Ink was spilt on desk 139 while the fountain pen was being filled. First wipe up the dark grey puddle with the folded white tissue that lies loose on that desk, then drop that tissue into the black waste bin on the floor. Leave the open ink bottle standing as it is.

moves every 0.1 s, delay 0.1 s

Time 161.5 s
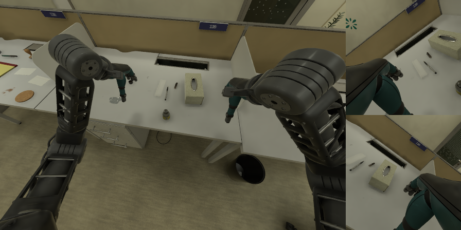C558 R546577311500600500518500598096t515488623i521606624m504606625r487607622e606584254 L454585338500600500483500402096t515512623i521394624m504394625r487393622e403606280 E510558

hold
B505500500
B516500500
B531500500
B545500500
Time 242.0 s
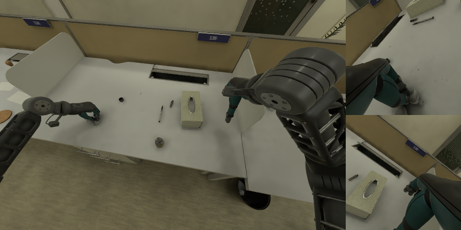C558 R546578311500600500517500599096t515488623i521606624m504606625r487607622e607585255 L394637329500600500426500433000t514463626i521450625m504452626r488453622e359597228 E510558

L505500499
L505500499
L506500499
L506500499
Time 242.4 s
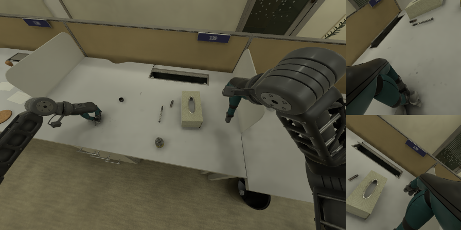C558 R546578311500600500517500599096t515488623i521606624m504606625r487607622e607586255 L396637329500600500426500433000t514463626i521450625m504452626r488453622e359597228 E510558

L506500499
L506500499
L506500498
L506500498
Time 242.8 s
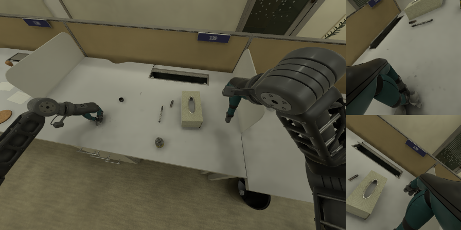C558 R546578311500600500517500599096t515488623i521606624m504606625r487607622e607586255 L399637328500600500426500433000t514463626i521450625m504452626r488453622e359597228 E510558

L505501499
L505501499
L506501499
L506501499
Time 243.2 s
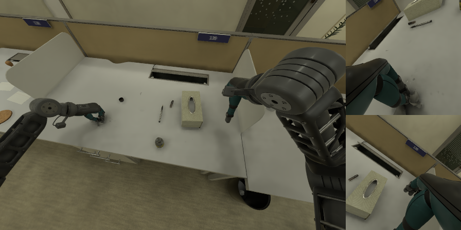C558 R546578311500600500517500599096t515488623i521606624m504606625r487607622e607585255 L401637328500600500426500433000t514463626i521450625m504452626r488453622e359597228 E510558

L506501499
L506500500
L506500500
L506500501
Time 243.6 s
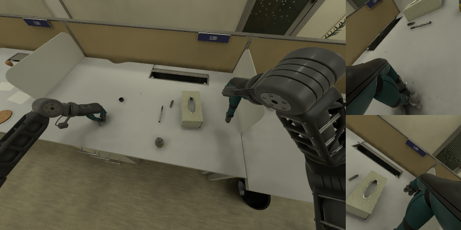C558 R546578311500600500517500599096t515488623i521606624m504606625r487607622e607586255 L404637328500600500426500433000t514463626i521450625m504452626r488453622e359597228 E510558

L506500501
L506500500
L506500500
L506500501
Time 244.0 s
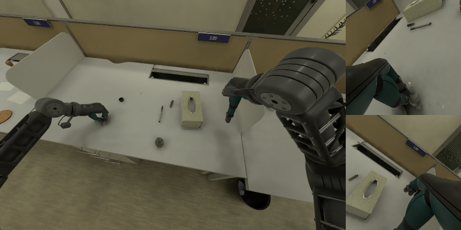C558 R546578311500600500517500599096t515488623i521606624m504606625r487607622e607586255 L406637328500600500426500433000t514463626i521450625m504452626r488453622e359597229 E510558

L506500501
L506500500
L506500500
L506501500
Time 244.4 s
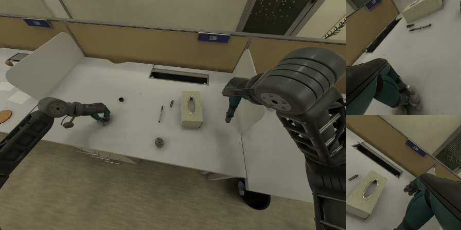C558 R546578311500600500517500599096t515488623i521606624m504606625r487607622e607585255 L409637328500600500426500433000t514463626i521450625m504452626r488453622e360596230 E510558

L505500501
L505500501
L506501500e499496503
L507501500
